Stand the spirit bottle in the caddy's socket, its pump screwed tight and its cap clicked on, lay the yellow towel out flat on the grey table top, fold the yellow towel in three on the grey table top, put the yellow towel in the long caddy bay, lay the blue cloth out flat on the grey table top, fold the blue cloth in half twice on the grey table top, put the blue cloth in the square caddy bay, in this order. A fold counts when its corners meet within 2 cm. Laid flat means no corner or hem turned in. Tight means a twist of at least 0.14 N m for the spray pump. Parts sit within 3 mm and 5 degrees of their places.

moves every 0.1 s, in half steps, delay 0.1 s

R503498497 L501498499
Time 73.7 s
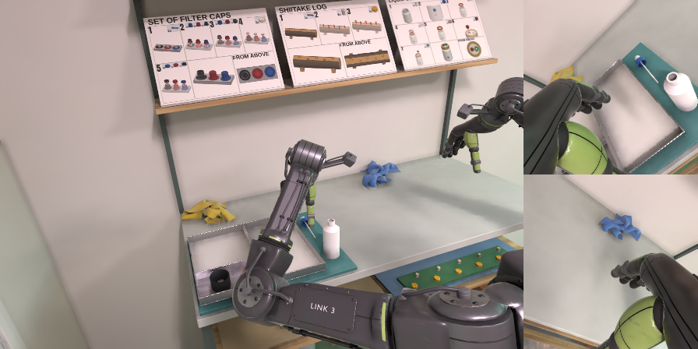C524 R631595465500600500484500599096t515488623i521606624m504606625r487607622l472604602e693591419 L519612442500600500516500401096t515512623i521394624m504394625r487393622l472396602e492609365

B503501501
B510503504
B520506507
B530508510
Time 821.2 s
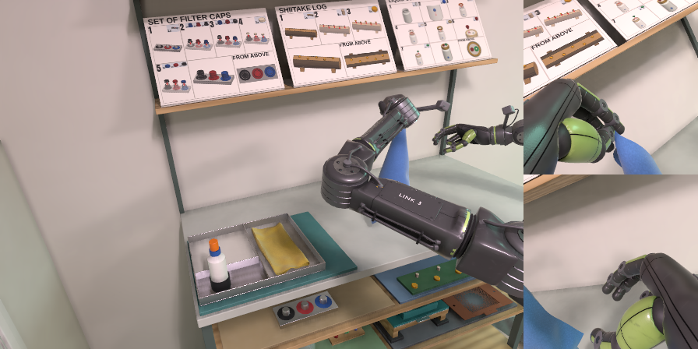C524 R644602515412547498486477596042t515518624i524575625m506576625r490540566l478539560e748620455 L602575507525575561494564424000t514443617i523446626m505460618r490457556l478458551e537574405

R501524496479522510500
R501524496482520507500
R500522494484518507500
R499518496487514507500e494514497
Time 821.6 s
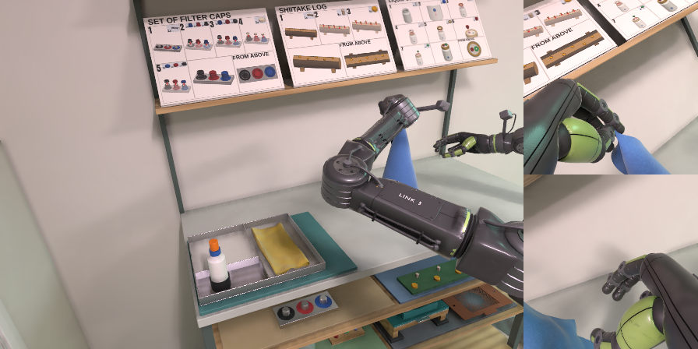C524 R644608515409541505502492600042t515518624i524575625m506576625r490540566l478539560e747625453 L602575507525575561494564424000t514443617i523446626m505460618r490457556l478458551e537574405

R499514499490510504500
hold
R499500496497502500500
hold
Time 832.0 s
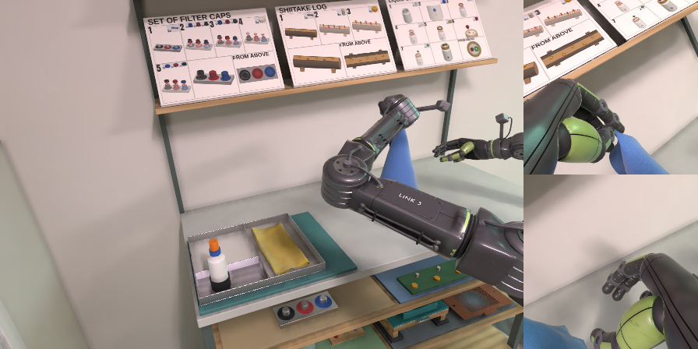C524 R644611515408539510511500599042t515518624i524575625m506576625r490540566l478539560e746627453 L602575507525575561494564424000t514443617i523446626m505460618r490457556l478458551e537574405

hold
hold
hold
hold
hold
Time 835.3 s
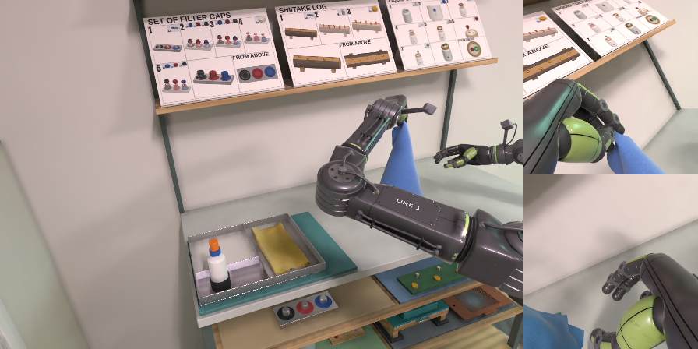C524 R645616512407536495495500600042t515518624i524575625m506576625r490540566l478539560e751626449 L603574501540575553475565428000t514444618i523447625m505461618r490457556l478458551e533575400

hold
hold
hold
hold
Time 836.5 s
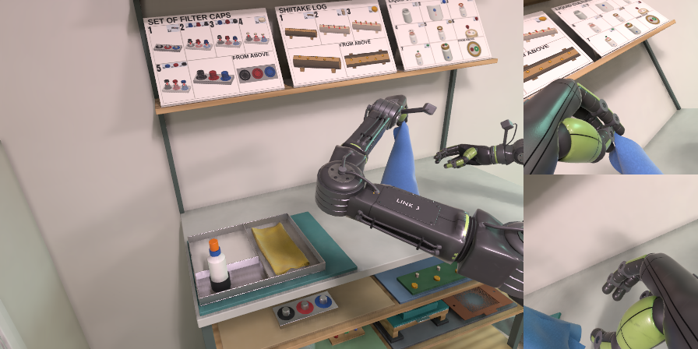C524 R645616512407536495495500600042t515518624i524575625m506576625r490540566l478539560e751626449 L603574501540575553475565428000t514444618i523447625m505461618r490457556l478458551e533575400

hold
hold
hold
hold
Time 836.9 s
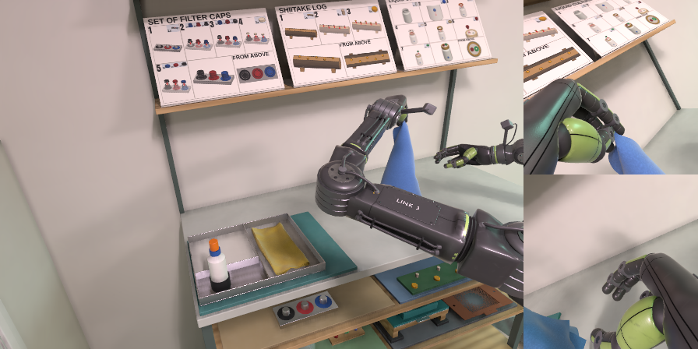C524 R645616512407536495495500600042t515518624i524575625m506576625r490540566l478539560e751626449 L603574501540575553475565428000t514444618i523447625m505461618r490457556l478458551e533575400

hold
hold
hold
hold
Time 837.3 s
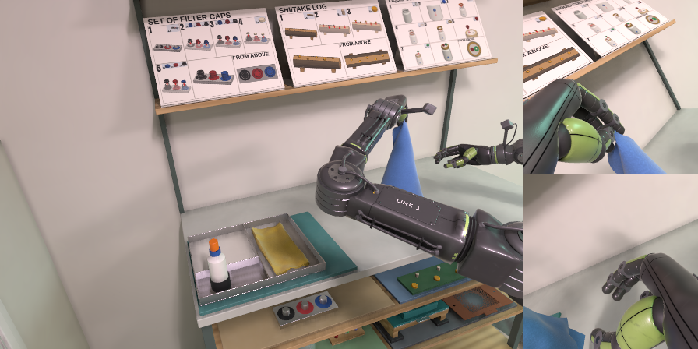C524 R645616512407536495495500600042t515518624i524575625m506576625r490540566l478539560e751626449 L603574501540575553475565428000t514444618i523447625m505461618r490457556l478458551e533575400

hold
hold
hold
hold
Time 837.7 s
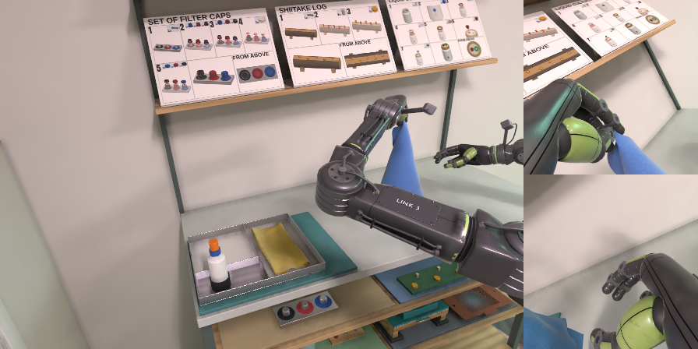C524 R645616512407536495495500600042t515518624i524575625m506576625r490540566l478539560e751626449 L603574501540575553475565428000t514444618i523447625m505461618r490457556l478458551e533575400

hold
hold
hold
hold
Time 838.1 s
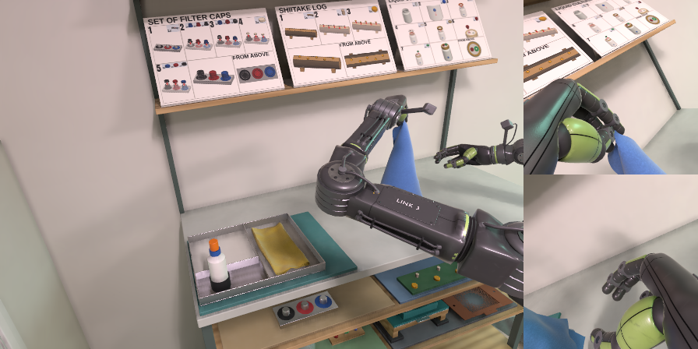C524 R645616512407536495495500600042t515518624i524575625m506576625r490540566l478539560e751626449 L603574501540575553475565428000t514444618i523447625m505461618r490457556l478458551e533575400

hold
hold
hold
hold
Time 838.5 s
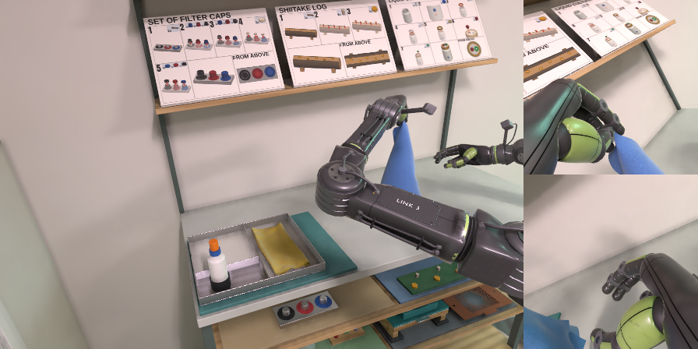C524 R645616512407536495495500600042t515518624i524575625m506576625r490540566l478539560e751626449 L603574501540575553475565428000t514444618i523447625m505461618r490457556l478458551e533575400

hold
hold
hold
hold
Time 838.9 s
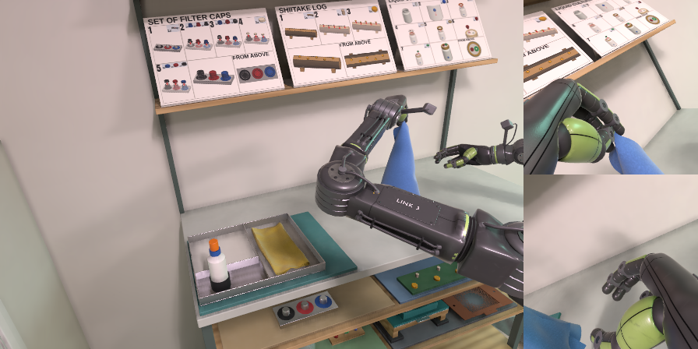C524 R645616512407536495495500600042t515518624i524575625m506576625r490540566l478539560e751626449 L603574501540575553475565428000t514444618i523447625m505461618r490457556l478458551e533575400

hold
hold
hold
hold
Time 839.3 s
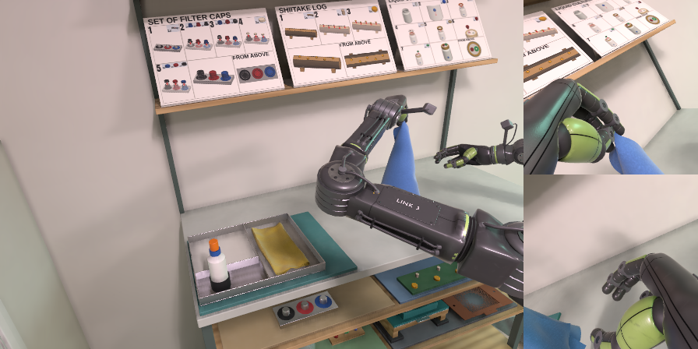C524 R645616512407536495495500600042t515518624i524575625m506576625r490540566l478539560e751626449 L603574501540575553475565428000t514444618i523447625m505461618r490457556l478458551e533575400

hold
hold
hold
hold
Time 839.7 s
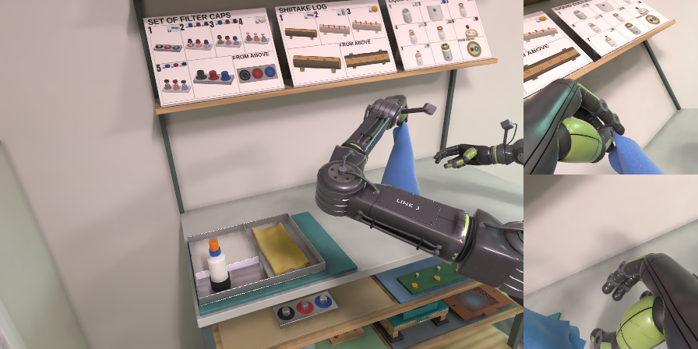C524 R645616512407536495495500600042t515518624i524575625m506576625r490540566l478539560e751626449 L603574501540575553475565428000t514444618i523447625m505461618r490457556l478458551e533575400

hold
hold
hold
hold
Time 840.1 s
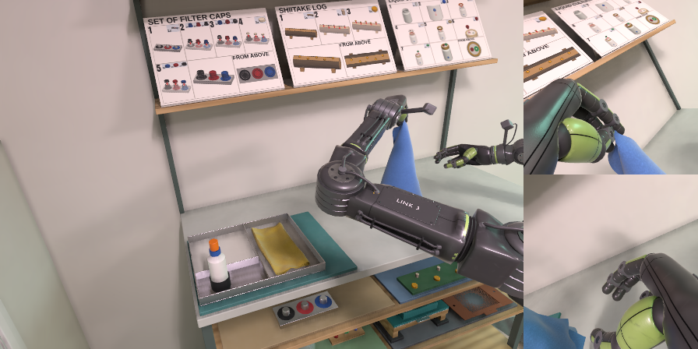C524 R645616512407536495495500600042t515518624i524575625m506576625r490540566l478539560e751626449 L603574501540575553475565428000t514444618i523447625m505461618r490457556l478458551e533575400

hold
hold
hold
hold
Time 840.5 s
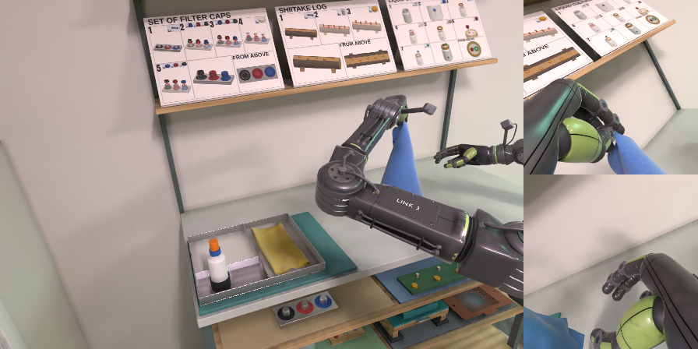C524 R645616512407536495495500600042t515518624i524575625m506576625r490540566l478539560e751626449 L603574501540575553475565428000t514444618i523447625m505461618r490457556l478458551e533575400

hold
hold
hold
hold
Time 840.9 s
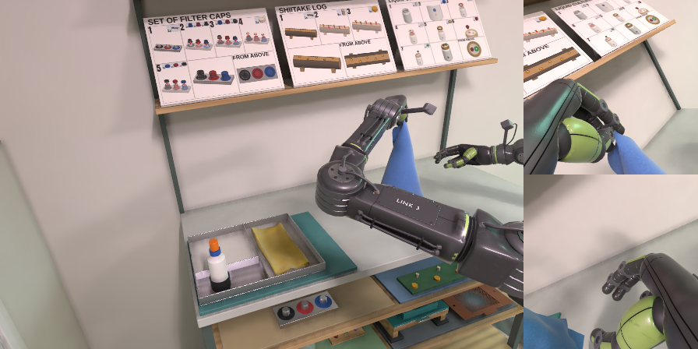C524 R645616512407536495495500600042t515518624i524575625m506576625r490540566l478539560e751626449 L603574501540575553475565428000t514444618i523447625m505461618r490457556l478458551e533575400

hold
hold
hold
hold
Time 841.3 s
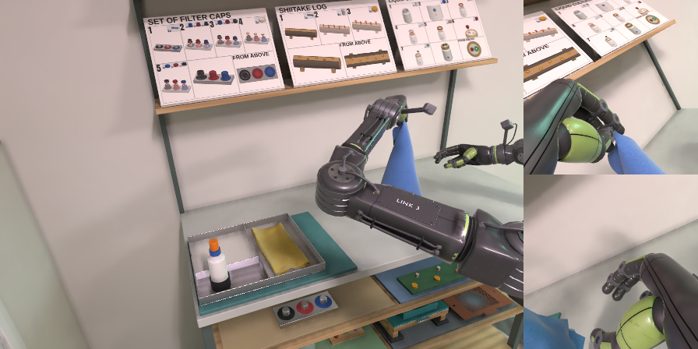C524 R645616512407536495495500600042t515518624i524575625m506576625r490540566l478539560e751626449 L603574501540575553475565428000t514444618i523447625m505461618r490457556l478458551e533575400

hold
hold
hold
hold
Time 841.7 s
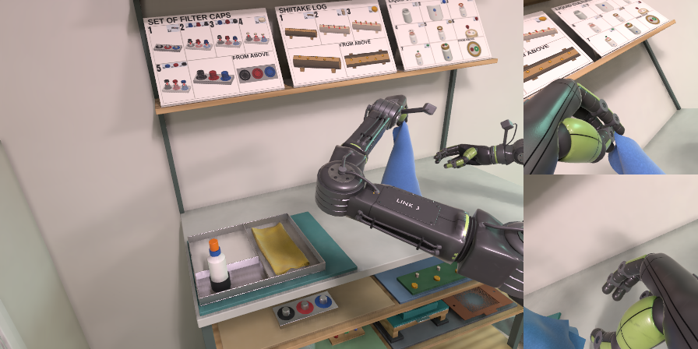C524 R645616512407536495495500600042t515518624i524575625m506576625r490540566l478539560e751626449 L603574501540575553475565428000t514444618i523447625m505461618r490457556l478458551e533575400

hold
hold
hold
hold
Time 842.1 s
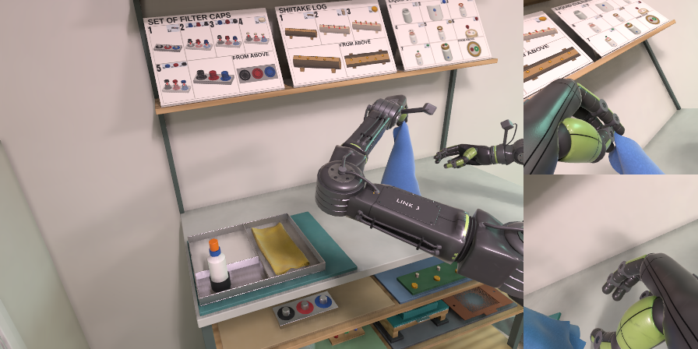C524 R645616512407536495495500600042t515518624i524575625m506576625r490540566l478539560e751626449 L603574501540575553475565428000t514444618i523447625m505461618r490457556l478458551e533575400

hold
hold
hold
hold
hold
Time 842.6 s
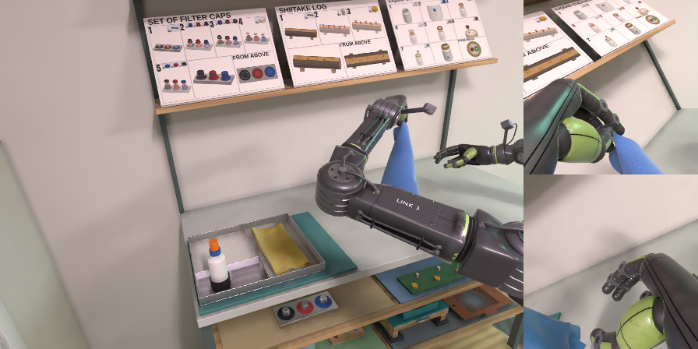C524 R645616512407536495495500600042t515518624i524575625m506576625r490540566l478539560e751626449 L603574501540575553475565428000t514444618i523447625m505461618r490457556l478458551e533575400

hold
hold
hold
hold
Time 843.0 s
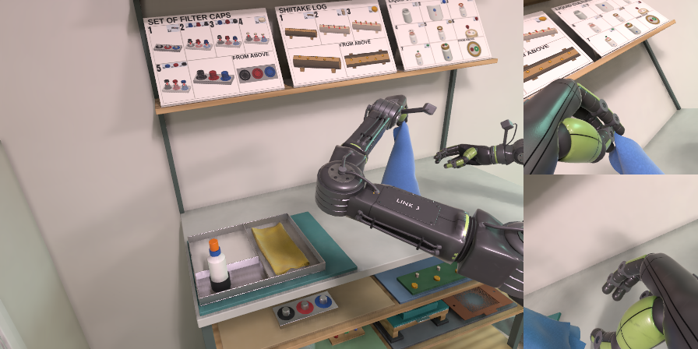C524 R645616512407536495495500600042t515518624i524575625m506576625r490540566l478539560e751626449 L603574501540575553475565428000t514444618i523447625m505461618r490457556l478458551e533575400

hold
hold
hold
hold
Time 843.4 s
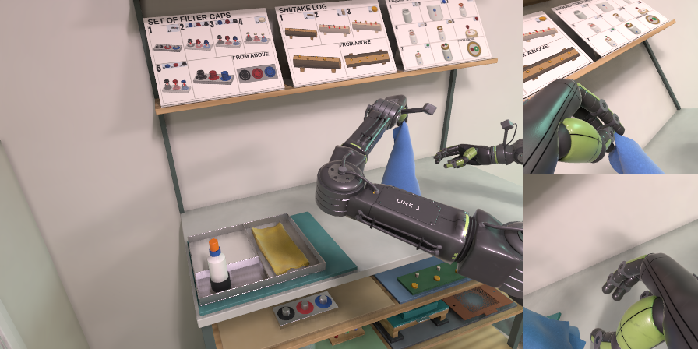C524 R645616512407536495495500600042t515518624i524575625m506576625r490540566l478539560e751626449 L603574501540575553475565428000t514444618i523447625m505461618r490457556l478458551e533575400

hold
hold
hold
hold
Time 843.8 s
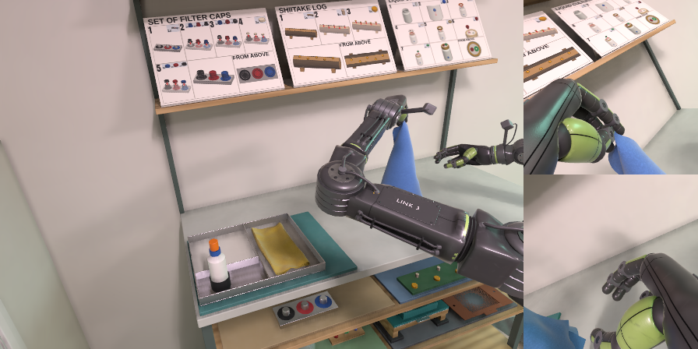C524 R645616512407536495495500600042t515518624i524575625m506576625r490540566l478539560e751626449 L603574501540575553475565428000t514444618i523447625m505461618r490457556l478458551e533575400

hold
hold
hold
hold
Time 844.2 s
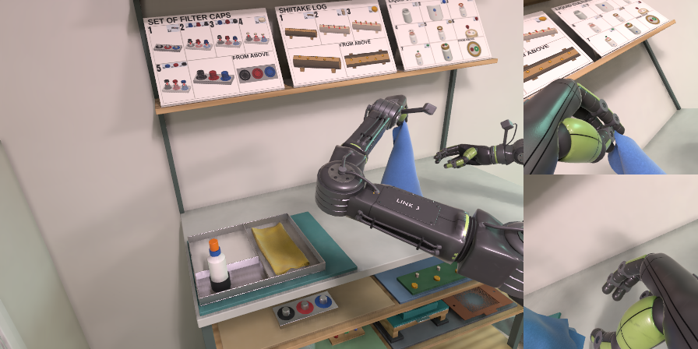C524 R645616512407536495495500600042t515518624i524575625m506576625r490540566l478539560e751626449 L603574501540575553475565428000t514444618i523447625m505461618r490457556l478458551e533575400

hold
hold
hold
hold
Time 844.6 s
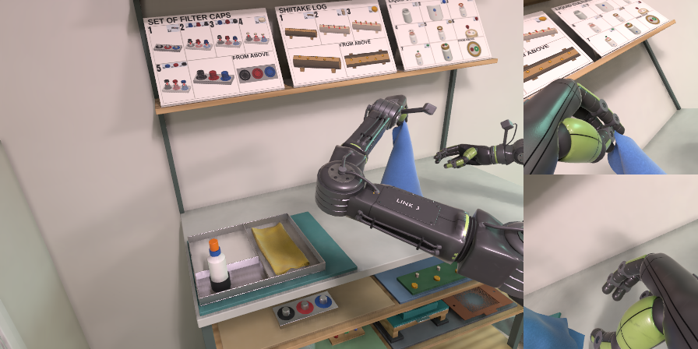C524 R645616512407536495495500600042t515518624i524575625m506576625r490540566l478539560e751626449 L603574501540575553475565428000t514444618i523447625m505461618r490457556l478458551e533575400

hold
R503498497504496499500i500499500m500499500 L500496500
R507498496509490497500t500501500i499500500 L501496504503500500500
R511498497513486499500t500505499i499498500m500498499l501500499 L503496506504502499500
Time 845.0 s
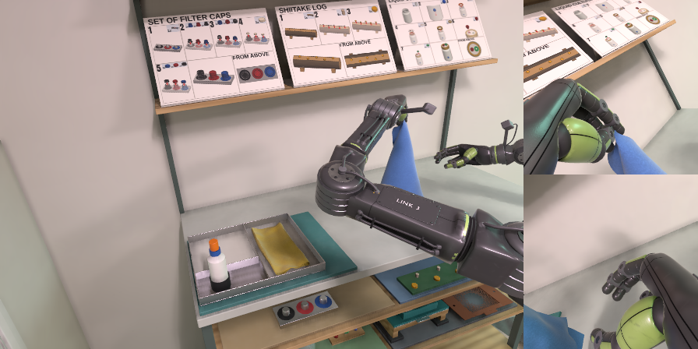C524 R645616511407536494493498600042t515518624i524575625m506575625r490540566l478539560e751625449 L603574502540575553475565428000t514444618i523447625m505461618r490457556l478458551e533575400

R514498497516482499500t500501500i500501500m501500500 L504496510504502499500
R517498497520478497500t500505500i500498500m500498500 L503496514504500499500
R518498499521476496500t500499501i500501501m500501501 L504494518506500497500
R520500497521476496500t500504500i500498500m499498500 L503494520506500497500
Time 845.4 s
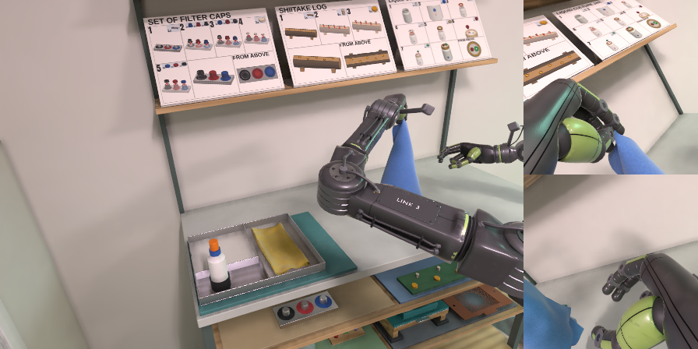C524 R648616511409539486479486597037t515522624i524574625m507574625r490540566l479539559e755622448 L604574505541573555475567430000t514444618i522447625m505461618r490457556l478458551e534576402

R520500497521476499500t500499500i500501500m499500500 L504496521506502497500
R520498497521474499500i500498500m500499500 L507496524507502499500
R518498499521474496500t500499500i501500500 L507496524507500499500
R518498499523474498500t500505499i500497499m500498499 L508498526506500497500
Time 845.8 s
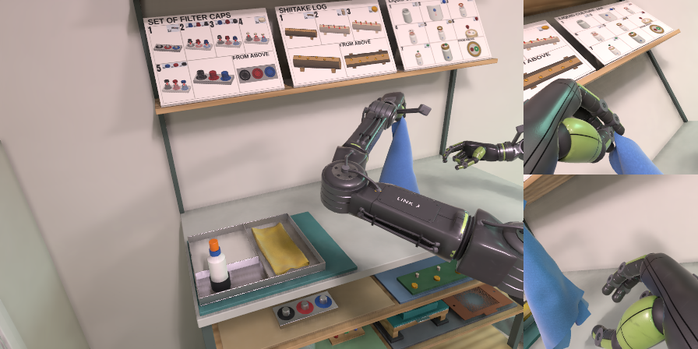C524 R653617511413544476461473588036t515522624i524574625m506573625r490540566l479539559e754625447 L605573511543569558475571434000t514444618i522447625m505461618r490457556l478458551e537578406

R521500499523474498500t500499500i500499500m501500500 L505498528506500497500
R523500500523476498500t500504500i499498500m500498500 L507498530506502497500
R523500500521476496500t500499501i500498501 L507496530506502497500
R523502500521474496500t500505499i500498499m500497499 L507498530506500497500
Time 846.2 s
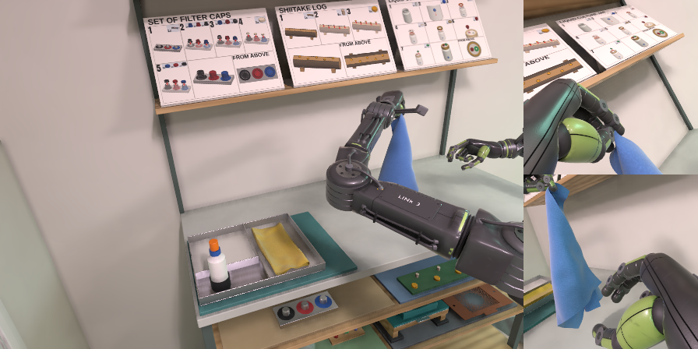C524 R658617511419550468446460574032t515524624i523572625m506572625r490540566l479539559e749629449 L607573518545566560475574437000t514444618i522448625m505461618r490457556l478458551e540579411

R521502502521476499500t500499500i501500500m500500501 L508496531507500499500
R521500502521478496500i500499500m500499500 L507496533507500499500
R524502502520484492500i500501501m500501501 L508498534506500497500
R528504500519498488500t500505499i499498500m500497499 L511498543509500497500
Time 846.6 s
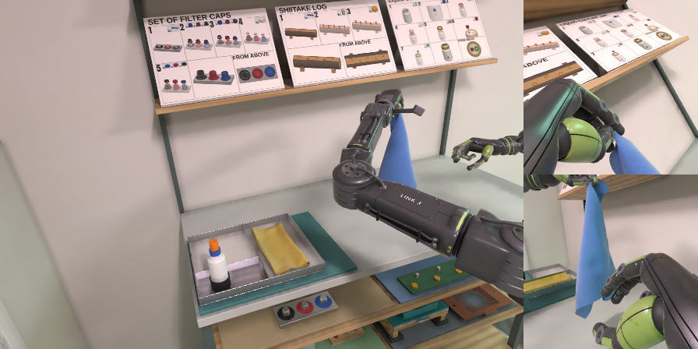C524 R664619512427558463433451556031t515524624i524570625m506570625r490540566l479539559e745629453 L609573526546563563476576440000t514444618i522448625m505461618r490457556l478458551e545582417

R533508499516512482500t500503500i500497500m500497500 L512496550510500499500
R535510499516518479500t501508499i500495499m500495499r500501499 L515496555510500499500
R535512499516520479500t500501501i500497500m500497500r500500501 L516498557511498497500
R531514501516520479500t500506499i500496499m500497499r500501500e544476474 L515502553511498497500
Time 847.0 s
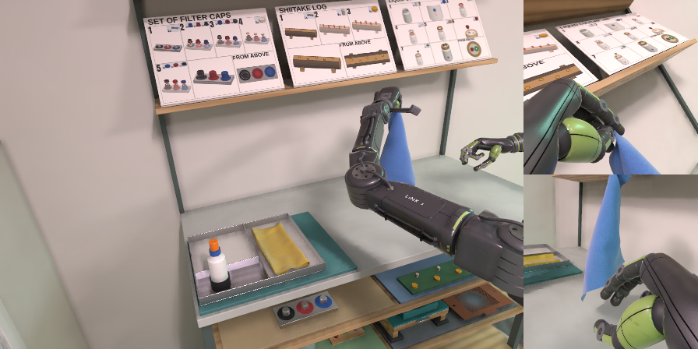C524 R671622513433571477431454556021t516530624i524566625m506566625r490540565l479539559e750626450 L612572538547559566477580445000t514444618i522448625m505461618r490457556l478458551e555588426

R525516500516518479500t499499501i500498501m500498501r500500501 L509504544511498497500
R516516499513518479500t500505499i500498500m500498500r500500499 L504508527508498500500
R504514499512516480500t500499501m500499501r500500501 L498510507
R497512500510512485500t500505499i500497499m500498499r500500499 L490526484500496503500
